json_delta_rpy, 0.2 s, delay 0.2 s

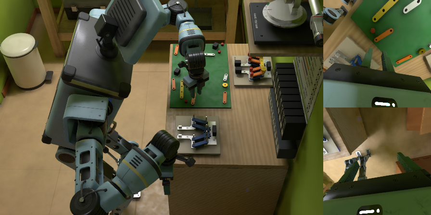R 329 -383 221, 0 0 -100, 0 -100 0, 110. L 430 137 95, 0 0 -100, 80 61 0, 27. Base. Camera 417 -1182 1563, -7 64 -76, 100 5 -5

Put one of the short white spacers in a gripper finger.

{"left": {"position": {"x": -8.4, "y": 49.0, "z": -8.3}, "rotation": {"roll": -0.2, "pitch": -0.2, "yaw": -14.6}}}
